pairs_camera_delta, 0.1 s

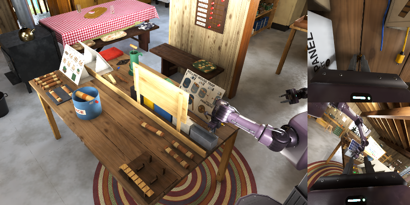R 936 -24 1726, -94 22 -25, -24 -97 6, 32. L 459 229 1829, 2 78 63, 75 -42 51, 12. Base. Camera 1339, -1 -78 -63

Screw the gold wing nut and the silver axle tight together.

R: position x=+0 y=+0 z=+0 | L: position x=-2 y=-8 z=-7 grip=-12 | base forward=+0 left=+0 turn_left=+0.0
